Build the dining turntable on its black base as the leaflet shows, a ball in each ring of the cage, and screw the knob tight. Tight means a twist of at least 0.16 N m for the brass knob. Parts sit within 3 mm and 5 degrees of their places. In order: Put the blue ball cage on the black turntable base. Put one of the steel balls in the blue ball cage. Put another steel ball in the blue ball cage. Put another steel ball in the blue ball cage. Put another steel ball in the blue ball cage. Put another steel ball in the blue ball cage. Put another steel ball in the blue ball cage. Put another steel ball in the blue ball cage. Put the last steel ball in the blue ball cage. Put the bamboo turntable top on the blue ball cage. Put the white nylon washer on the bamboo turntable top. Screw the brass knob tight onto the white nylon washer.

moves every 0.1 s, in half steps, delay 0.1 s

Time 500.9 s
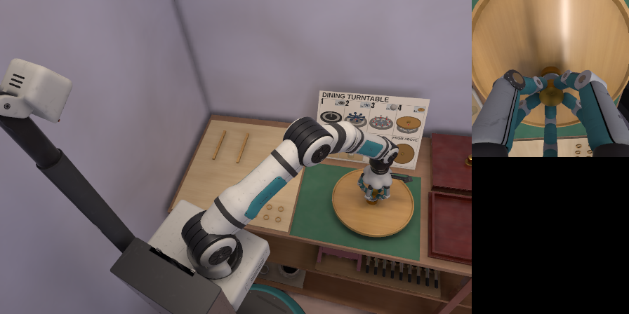C552 R581813435499600500401499487028t500479645i521492645m514519646r487518645l480494644e516683396

R500496500500596500500t500519489i473510482m483476482r517477482l525507484
R500496500500604500500t500521487i470511479m481473478r518474478l528508481
R500496500499606498500t500522486i469512477m480472477r519473477l529508480
R500494500499608498500m480473477l528508480
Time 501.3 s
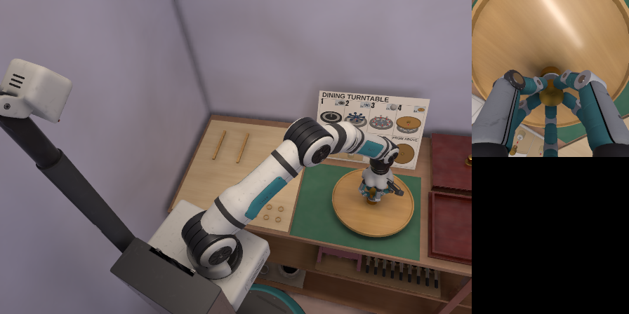C552 R581813435499600500413499550027t500479645i521492645m514518645r488518645l481495644e516683396

R498494501500608500500
R498494501502606499500
R498494501502606499500
R498496501500606500500
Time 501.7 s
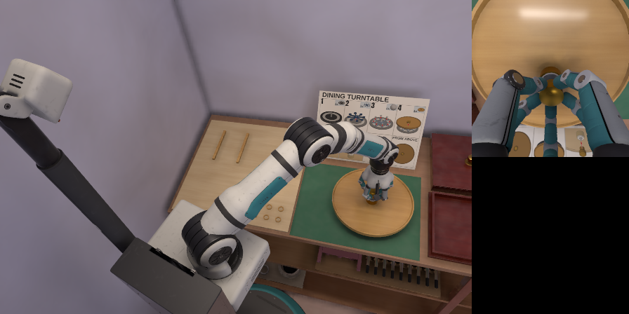C552 R581813435499600500485500599027t500479645i521492645m514518645r488517645l481494644e516682395

R498496501500606500500i470514477r518474478l528507481
R499496503500606500500
R499496503500608500500
R499496503499608498500
